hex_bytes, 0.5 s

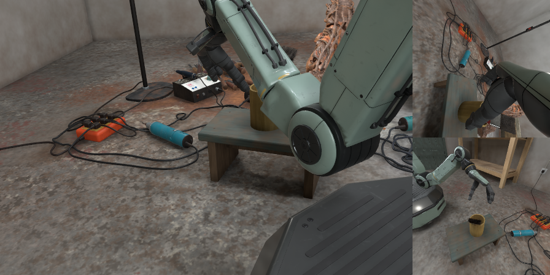R 31 284 880, 38 90 22, -50 0 87, 109, tips 19 -9 148, 27 116 152, 5 122 150, -16 122 146. Camera 606, -4 45 89, 100 8 0

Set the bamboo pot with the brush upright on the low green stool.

done
